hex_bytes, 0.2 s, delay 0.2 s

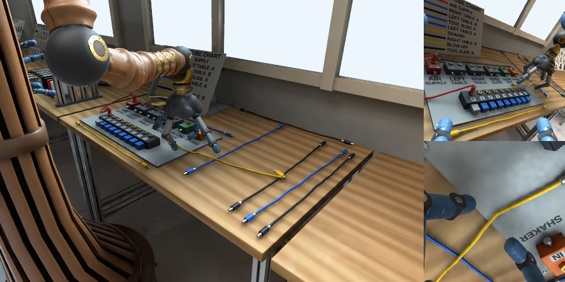R -98 461 934, 0 100 0, 62 0 78, 56, tips 0 -44 176, 146 0 157, 0 32 164, -144 0 159. L -664 261 1171, 98 -2 19, 5 -95 -32, 195, tips 0 110 179, 110 0 179, 0 -109 179, -109 0 179. Camera 505, 0 44 90, 100 0 0

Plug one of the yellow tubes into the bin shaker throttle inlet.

800800800800800800D8780084F7E78008008008007DF7FE800800800800800800800800800000800800800800800800800800800800800800
